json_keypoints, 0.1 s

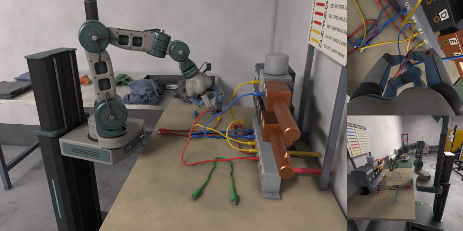R 498 82 185, 44 21 -87, 41 -91 -1, 3, tips 0 -10 158, 25 0 158, 0 11 157, 23 0 98. Base. Camera 758 -962 601, -35 86 -38, 93 36 -2
{"arm": {"points": [445.7, 56.4, 289.9, 493.5, 91.9, 185.1, 502.8, 71.3, 184.8], "thumb": [0.0, -10.3, 158.4], "index": [25.1, 0.0, 158.1], "middle": [0.0, 11.3, 157.3], "ring": [23.4, 0.0, 98.2]}, "base": [0.0, 0.0, 0.000]}

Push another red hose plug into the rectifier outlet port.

{"arm": {"points": [470.4, 70.9, 278.4, 541.3, 102.0, 186.2, 546.8, 82.8, 186.1], "thumb": [0.0, 2.8, 151.4], "index": [24.3, 0.0, 157.9], "middle": [0.0, -0.3, 151.0], "ring": [23.5, 0.0, 99.0]}, "base": [0.1, 0.0, 0.000]}
